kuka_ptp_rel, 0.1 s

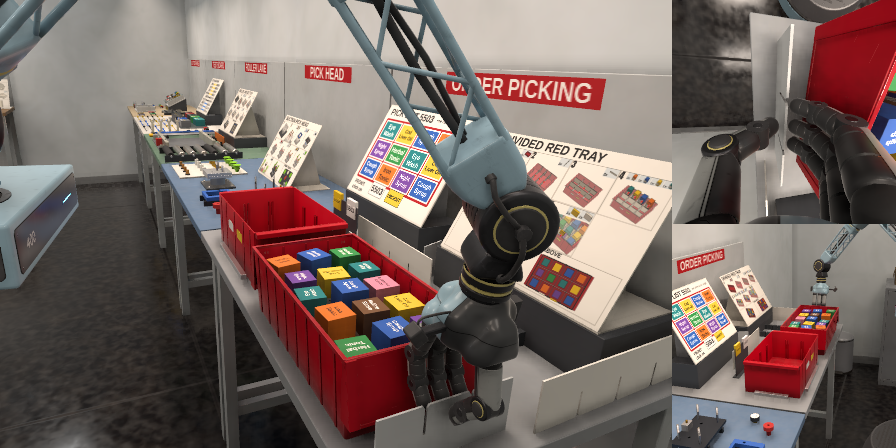R joints 41 52 22 96 -13 41 -115, 687 -250 89, -4 18 -98, -16 97 19, 12, tips 0 -19 175, 30 16 178, 0 16 178, -30 16 178. Torso joints 629. Base. Camera 380 -726 508, 27 91 -31, 96 -28 2

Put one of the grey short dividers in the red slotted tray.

GRIP(5.1)
SET_thumb({thumb_x 0.0, thumb_y 1.9, thumb_z 0.0})
SET_index({index_x 0.0, index_y -1.4, index_z 0.0})
SET_middle({middle_x 0.0, middle_y -1.4, middle_z 0.0})
SET_ring({ring_x 0.0, ring_y -1.5, ring_z 0.0})
